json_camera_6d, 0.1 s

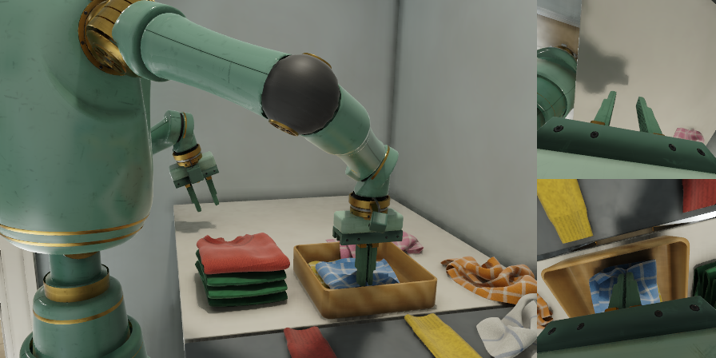R 171 175 866, -1 97 24, -98 4 -20, 2. L -156 61 1233, 28 88 39, 93 -35 12, 36. Base. Camera 1222, 1 -97 -24
{"right": {"position": [0.171, 0.175, 0.866], "rotation": [0.209, 0.235, -0.949, -0.978, 0.041, -0.205], "gripper": 0.002}, "left": {"position": [-0.156, 0.061, 1.233], "rotation": [-0.242, -0.327, 0.913, 0.928, -0.353, 0.120], "gripper": 0.036}, "base": [0.000, 0.000, 0.000]}

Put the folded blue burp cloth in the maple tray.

{"right": {"position": [0.171, 0.163, 0.865], "rotation": [0.209, 0.233, -0.950, -0.978, 0.041, -0.206], "gripper": 0.000}, "left": {"position": [-0.156, 0.061, 1.233], "rotation": [-0.242, -0.327, 0.913, 0.928, -0.353, 0.120], "gripper": 0.036}, "base": [0.000, 0.000, 0.000]}
